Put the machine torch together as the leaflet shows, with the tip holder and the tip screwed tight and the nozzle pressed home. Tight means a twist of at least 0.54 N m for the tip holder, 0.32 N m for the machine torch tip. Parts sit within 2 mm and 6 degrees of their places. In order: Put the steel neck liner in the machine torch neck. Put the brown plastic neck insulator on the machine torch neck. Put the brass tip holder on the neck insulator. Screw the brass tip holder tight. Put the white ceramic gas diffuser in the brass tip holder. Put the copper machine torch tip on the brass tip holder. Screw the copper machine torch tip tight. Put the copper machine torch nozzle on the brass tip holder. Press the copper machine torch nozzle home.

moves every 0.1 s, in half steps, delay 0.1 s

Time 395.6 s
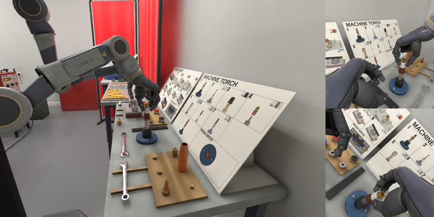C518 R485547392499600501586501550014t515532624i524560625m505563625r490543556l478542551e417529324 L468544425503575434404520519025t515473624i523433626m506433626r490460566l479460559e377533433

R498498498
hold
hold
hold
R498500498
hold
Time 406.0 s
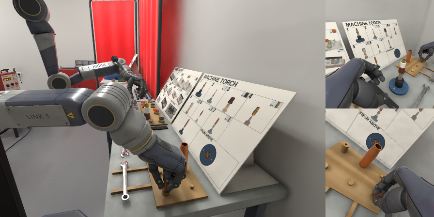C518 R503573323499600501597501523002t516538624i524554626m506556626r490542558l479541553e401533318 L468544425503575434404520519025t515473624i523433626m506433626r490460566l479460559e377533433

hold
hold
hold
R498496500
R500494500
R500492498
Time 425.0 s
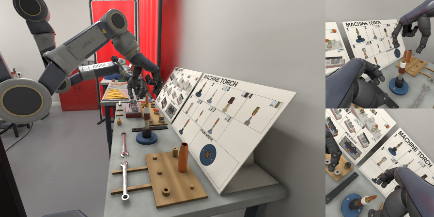C518 R484531392498600500589502546059t515510624i524584625m507584625r490540566l479539559e425525328 L468544425503575434404520519025t515473624i523433626m506433626r490460566l479460559e377533433

R500496498502494500500
hold
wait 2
Rt500498501i499503501m499496499
Rt500492501i497510501m498482491
Rt501485500i494515500m499463471
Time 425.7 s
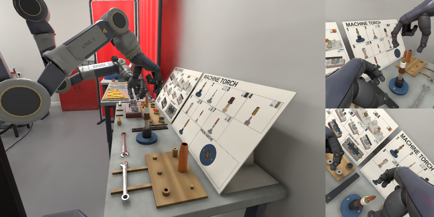C518 R485530392499600501587501550063t514507625i523587626m506582624r490540566l479539559e425525328 L468544425503575434404520519025t515473624i523433626m506433626r490460566l479460559e377533433

Rt501483498i494515498m500467460
Ri495510498m502480462
Rm501494479
hold
Rt500499500m500500497
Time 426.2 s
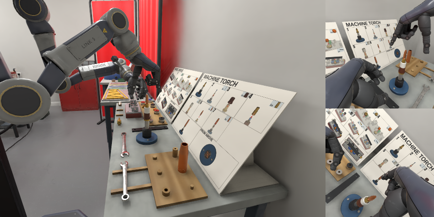C518 R485530392498600501587501550070t515489623i516604624m506544576r490540566l479539559e425525328 L468544425503575434404520519025t515473624i523433626m506433626r490460566l479460559e377533433

hold
Rt500502501i500499500
R496500498t500503501
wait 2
Rt499501500i499502499
Rt500509502i500493501m500500499r500500499
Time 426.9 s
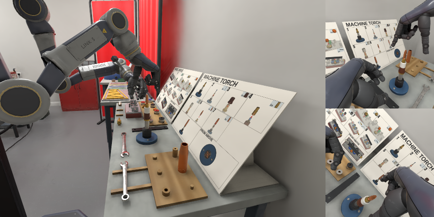C518 R484531392499600501587501550066t515491624i516599626m506544575r490540566l479539559e425525328 L468544425503575434404520519025t515473624i523433626m506433626r490460566l479460559e377533433

R498502500t500504500i500501499m500499500r500501500
R498504500t500504500i500502499
R498504500t500502499
R500504498t500504500i500504498
R498504498t500505500i500498498m500501500
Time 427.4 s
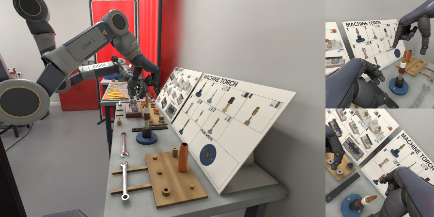C518 R485531392498600501587501550055t515498624i515593627m506543575r490541566l479539559e424526328 L468544425503575434404520519025t515473624i523433626m506433626r490460566l479460559e377533433

R498504498i500499499
R498504498t500515501i500493501m500500498r500500498l500500499
R500506498t500502500i500503499m500500499r500499500l500500501
R500506498t500502499i500495498m500500501l500500501
R498504498t500500499i500498498m500500501r500500501
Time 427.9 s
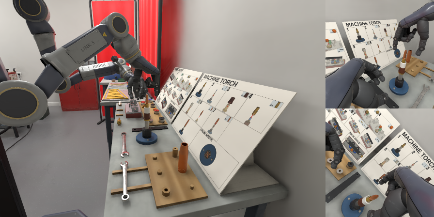C518 R485533392498600501587501550043t515509625i515589627m506543573r490540565l479539559e423526327 L468544425503575434404520519025t515473624i523433626m506433626r490460566l479460559e377533433

R496504498t500503500i500492499
R496504498t500505500
R498504498t500505500i500495500
R498504500i500495500
R498506500t500503500i500495500
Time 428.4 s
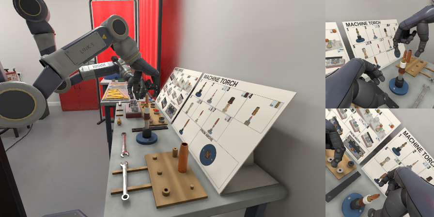C518 R485535392498600501587501550035t515512624i516581625m506543574r490540566l479539560e422527327 L468544425503575434404520519025t515473624i523433626m506433626r490460566l479460559e377533433

R498506498t500503500i500495500
R500504498t500509500i500495500
R500502498t500504500i500496500
R498502500t500509500i500496500
R498502498t500504500i500496500
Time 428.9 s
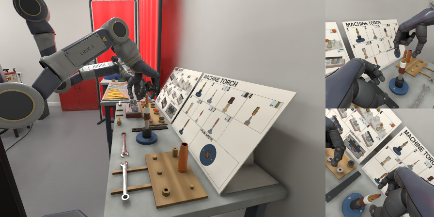C518 R485536392498600501587501550024t515519624i516573625m506543574r490540566l479539560e421527327 L468544425503575434404520519025t515473624i523433626m506433626r490460566l479460559e377533433

Rt500504500i500496500
R498500498t500503499i500496499
Rt501514497i501487497m500500497r500500497l500500498
Rt499502500i499498500m500501500r499500500l500499500
Rt499501501i499499501m500500501r500500501
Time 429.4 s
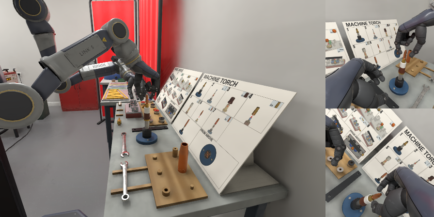C518 R485537392498600501587501550012t516528623i516566624m506543573r490540565l479539560e421527327 L468544425503575434404520519025t515473624i523433626m506433626r490460566l479460559e377533433

Rt500503500i500497500m500500501r500500501l501500500
Rt502522493i503479493m500500498r500501498l501501498
R498500498t501505499i501495499m500501500r500500499l500501500
Rt500492502i499507502m500500501r500500501l500500501
Rt499489503i498508503
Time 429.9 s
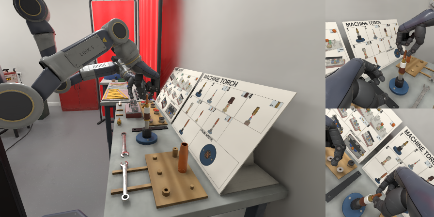C518 R485537392499600501587501550000t516536622i516559624m506544573r490540565l479540559e421527327 L468544425503575434404520519025t515473624i523433626m506433626r490460566l479460559e377533433

Rt499493502
Rt500498500i500501500
Rt500501500
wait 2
R500498500t500503500i500497500
Rt501509498i501492498m500500499r500500499l500500499
Rt500503500i500498500m500500501r500499500l501500500
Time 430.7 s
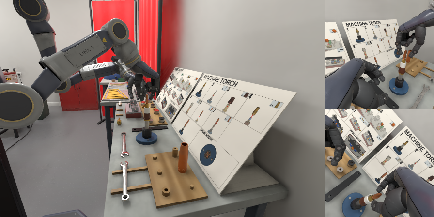C518 R485537392498600500587501550009t515529625i516564625m506544574r490540566l479539560e421527327 L468544425503575434404520519025t515473624i523433626m506433626r490460566l479460559e377533433

Rt501509498i501493498m500500499r500500499l500500499
Rt499498501i499503501m500500501r500500501l501500500
Ri499502501l500500501
Rt499499500l500500501
Rt500506498i501495498m500500498r500500498l500500499
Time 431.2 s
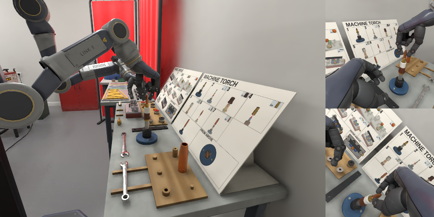C518 R485537392498600501587501550004t515533625i515561625m506544575r490540566l479539560e421527327 L468544425503575434404520519025t515473624i523433626m506433626r490460566l479460559e377533433

Rt500508498i501492498m500500497r500500497l501500497
Rt500503500i500496500m499500500r500501500l501500500
Rt501500500i500501500m500500501r500500501l500500501
R498500500t501504498i501497498m500500499r500500499l500500499
Rt501505498m500500497r500500497
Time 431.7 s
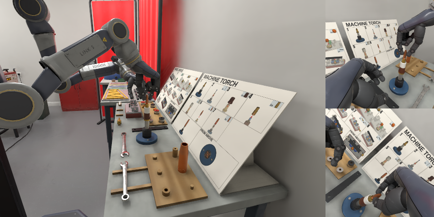C518 R485537392499600501587501550000t515536624i516558625m506544574r490540565l479539559e421527327 L468544425503575434404520519025t515473624i523433626m506433626r490460566l479460559e377533433

Rt500506499i500495499l501500497
Rm500500497r500500497
Rm500500497r500500497l501500498
Rm500500497l500500498
Rt501505498m500500497r500500497l500500498
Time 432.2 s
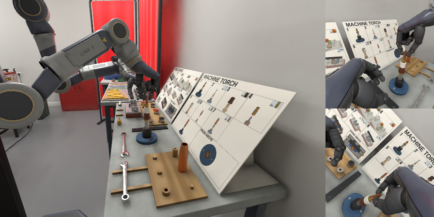C518 R485537392499600501587501550000t515537624i516558625m506544568r490540561l479539555e421527327 L468544425503575434404520519025t515473624i523433626m506433626r490460566l479460559e377533433

Rm500500497r500501498l500501498
hold
hold
Rm500501499r499501499l500501499
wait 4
Rt501503499i501497499m500500501r500500501l500500501
Rt500496500i500504500m500500502r500500502l500500502
Rt498495500i501505500m500500503r500499503
Rt495497500i504503500m500500503l501499502
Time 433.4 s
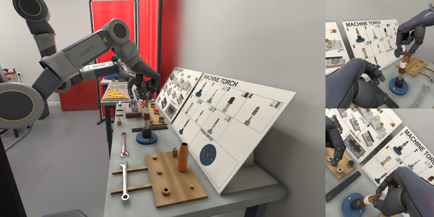C518 R485537392498600501587501550001t515536624i516558625m506545566r490541559l478541553e421527327 L468544425503575434404520519025t515473624i523433626m506433626r490460566l479460559e377533433

Rt491501500i508499500r500500502l501499502
Rt491505500i509496500m500500502r500500502
Rt494506500i506495500
Rt500507500i501494500m500500502r500500501l500500501
Rt505508499i497492498r500500501
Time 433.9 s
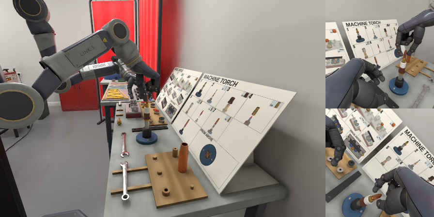C518 R485537392498600501587501550000t504537624i527557625m506545570r490541562l479540556e421527327 L468544425503575434404520519025t515473624i523433626m506433626r490460566l479460559e377533433

Rt507508499i495491498
Rt508505499i497495498r500500501
Ri497497499
Rm500500501l501500501
Rt508505498i497497498
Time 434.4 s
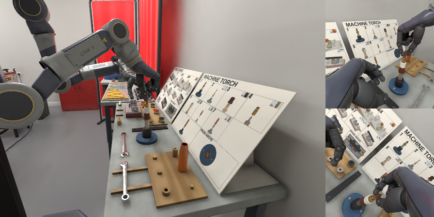C518 R485537392498600501587501550000t507539624i522553625m506545571r490541564l478540557e421527327 L468544425503575434404520519025t515473624i523433626m506433626r490460566l479460559e377533433

Ri497496498
Rt508506498
Rt508507498i497495498
hold
Rt507508497i499494498r500500501
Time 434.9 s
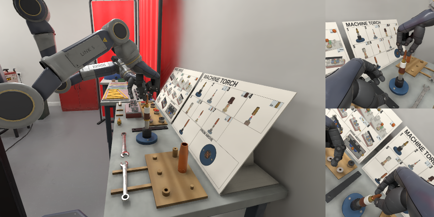C518 R485537392498600501587501550000t511537624i518556625m506545572r490541564l479540558e421527327 L468544425503575434404520519025t515473624i523433626m506433626r490460566l479460559e377533433

Rt504499499i499502500
Rt503496500i499505500
Rt501496500i499505500
Rt497497500i502503500
Rt492500500i507500500
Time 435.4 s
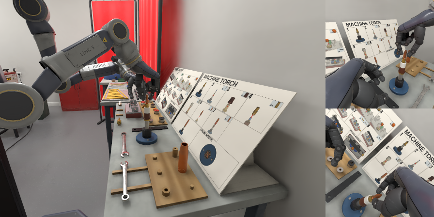C518 R485537392498600501587501550005t516533624i516561625m506545572r490541565l479540558e421527327 L468544425503575434404520519025t515473624i523433626m506433626r490460566l479460559e377533433

Rt490504500i510497500
Rt491506500i509495500
Rt496507499i503494499
Rt503508499i498493498
Rt507508499i495491498
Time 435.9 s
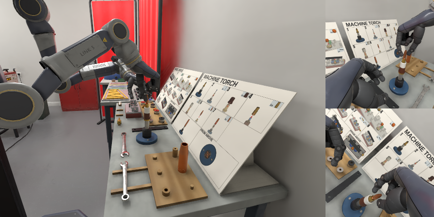C518 R485537392498600501587501550000t504539624i526555624m506545572r490541565l479540558e421527327 L468544425503575434404520519025t515473624i523433626m506433626r490460566l479460559e377533433

Rt508505500i496494499
Ri497497499
Rt507504499
Rt508505498i498497498
Ri497496498
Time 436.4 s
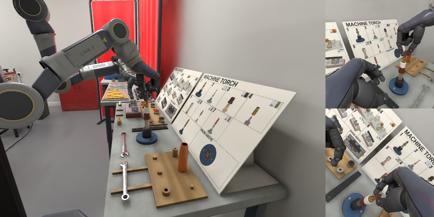C518 R485537392498600501587501550000t507540624i522554624m506545572r490541565l479540558e421527327 L468544425503575434404520519025t515473624i523433626m506433626r490460566l479460559e377533433

Rt508506498
Rt508506498i497495498
Rt509507498
Rt508508497
Rt505500499i499502500
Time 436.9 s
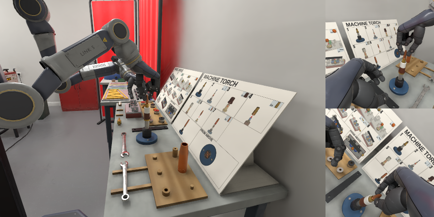C518 R485537392499600501587501550000t512537624i517556625m506545572r490541565l479540558e421527327 L468544425503575434404520519025t515473624i523433626m506433626r490460566l479460559e377533433

Rt503497499i499504500
Rt502496500i499505500
Rt499497500i500504500
Rt495499500i505502500
Rt490502500i508498500
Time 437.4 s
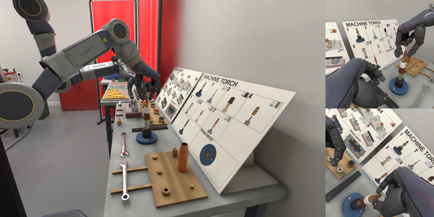C518 R485537392498600501587501550005t515533624i516561625m506545572r490541565l479540558e421527327 L468544425503575434404520519025t515473624i523433626m506433626r490460566l479460559e377533433

Rt489505500i509495500
Rt494506500i505494500
Rt501507500i501493499
Rt506508499i496492498
Rt508508499i496492498
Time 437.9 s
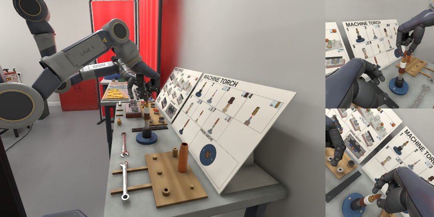C518 R485537392498600501587501550000t505540624i525554624m506545572r490541565l479540558e421527327 L468544425503575434404520519025t515473624i523433626m506433626r490460566l479460559e377533433

Rt507505499i497496499
Rt507504499i498497499
Rt507504499i497497498
Rt508505498
Rt508506498i497496498
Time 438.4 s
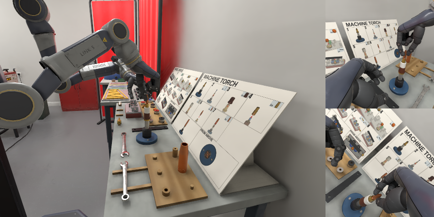C518 R485537392498600501587501550000t508539624i522553625m506545572r490541565l479540558e421527327 L468544425503575434404520519025t515473624i523433626m506433626r490460566l479460559e377533433

Rt508506498i497495498
Rt508507498
Rt508508498
Rt507508497
Rt504499499i498503500
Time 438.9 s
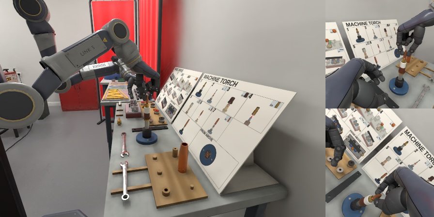C518 R485537392499600501587501550000t512537624i517556625m506545572r490541565l479540558e421527327 L468544425503575434404520519025t515473624i523433626m506433626r490460566l479460559e377533433

Rt503496500i498506500
R498500498t502496500i499505500
Rt497497500i503503500
Rt492501500i508499500
Rt489504500i510496500
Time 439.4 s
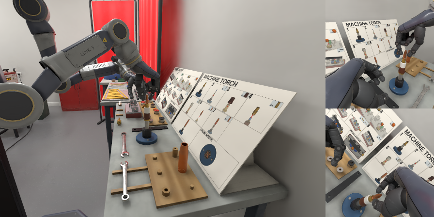C518 R485537392498600501587501550006t513532624i518561625m506545572r490541565l479540558e421527327 L468544425503575434404520519025t515473624i523433626m506433626r490460566l479460559e377533433

Rt492506500i507494500
Rt498507499i502494499
Rt504508499i497493498
Rt507508499i495492498
Rt508505500i497495499
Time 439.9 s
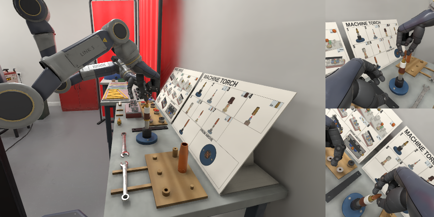C518 R485537392498600500587501550000t506541623i524553624m506545572r490541565l479540558e421527327 L468544425503575434404520519025t515473624i523433626m506433626r490460566l479460559e377533433

Ri498496499
Rt507504499
Rt507504498i497496498
Rt508505498i497496498
Rt509505498i497496498
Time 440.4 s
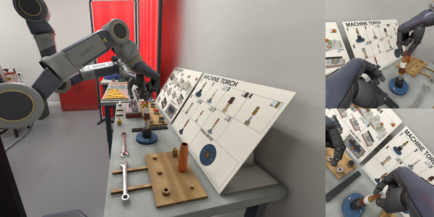C518 R485537392498600501587501550000t508539624i521554625m506545572r490541565l479540558e421527327 L468544425503575434404520519025t515473624i523433626m506433626r490460566l479460559e377533433

Ri497495498
Rt509507498
hold
Rt504500500i499502500
Rt503497500i499505500
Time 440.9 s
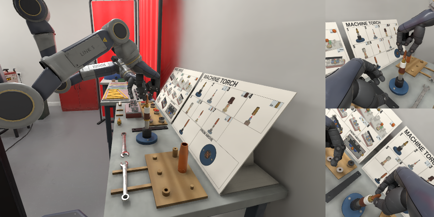C518 R485537392499600501587501550000t513537624i517556625m506545572r490541565l479540558e421527327 L468544425503575434404520519025t515473624i523433626m506433626r490460566l479460559e377533433

Rt503496500i499505500
Rt499497500i501503500
Rt493499500i505501500
Rt489503500i509497500
Rt490505500i509495500
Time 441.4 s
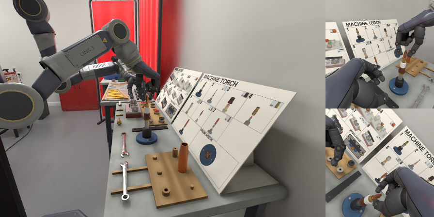C518 R485537392498600501587501550005t511533624i520561625m506545572r490541565l479540558e421527327 L468544425503575434404520519025t515473624i523433626m506433626r490460566l479460559e377533433

Rt496506499i505494499
Rt502507499i499493499
Rt507509499i496492498
Rt507508499i495492498
Rt507504499i497496499
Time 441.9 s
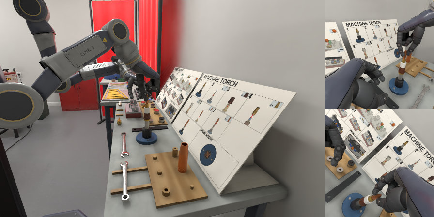C518 R485537392498600501587501550000t507541624i524552624m506545572r490541565l479540558e421527327 L468544425503575434404520519025t515473624i523433626m506433626r490460566l479460559e377533433

Rt507504499
Ri498497498
Rt508505498i497496497
hold
Rt509506498i497495498
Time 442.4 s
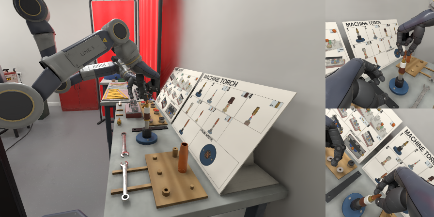C518 R485537392498600501587501550000t509539624i520555624m506545572r490541565l479540558e421527327 L468544425503575434404520519025t515473624i523433626m506433626r490460566l479460559e377533433

Rt508507498i497494498
Rt508508497
hold
Rt504498500i500503500
Rt502495500i499505500
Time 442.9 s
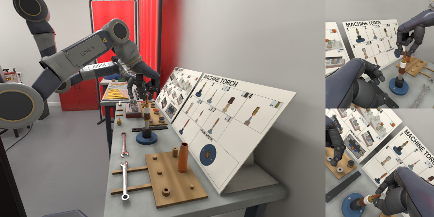C518 R485537392499600501587501550000t514536624i516557625m506545572r490541565l479540558e421527327 L468544425503575434404520519025t515473624i523433626m506433626r490460566l479460559e377533433

Rt500496500i500505500
Rt495498500i504503500
Rt491502500i508499500
Rt490505500i510496500
Rt494506500i507494500
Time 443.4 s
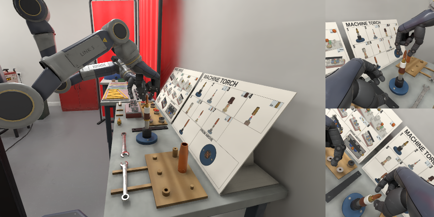C518 R485537392498600501587501550004t508533624i522561625m506545572r490541565l479540558e421527327 L468544425503575434404520519025t515473624i523433626m506433626r490460566l479460559e377533433

Rt499507499i501493499
Rt505508499i497492498
Rt507508499i495492498
Rt507505500i496496499
Rt507504499
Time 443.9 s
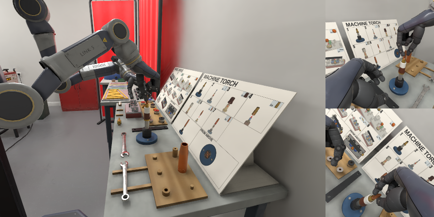C518 R485537392498600501587501550000t507541624i524553624m506545572r490541565l479540558e421527327 L468544425503575434404520519025t515473624i523433626m506433626r490460566l479460559e377533433

hold
Rt508505498i498496498
Rt508505498i497496498
Rt509506498i497496498
Ri497495498
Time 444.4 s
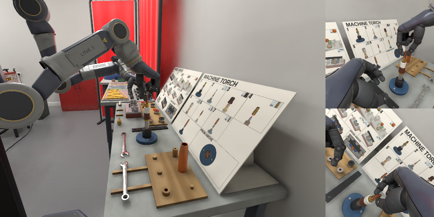C518 R485537392498600501587501550000t509538624i520555625m506545572r490541565l479540558e421527327 L468544425503575434404520519025t515473624i523433626m506433626r490460566l479460559e377533433

Rt508508498
Rt508508497
Rt505499500i499502500
Rt504496500i499505500
Rt502496500i499505500
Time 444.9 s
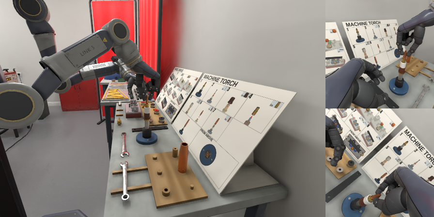C518 R485537392499600501587501550001t514536624i516558625m506545572r490541565l479540558e421527327 L468544425503575434404520519025t515473624i523433626m506433626r490460566l479460559e377533433

Rt497497500i502503500
Rt493500500i507500500
Rt490504500i510497500
Rt491506500i509495500
Rt496506499i503494499
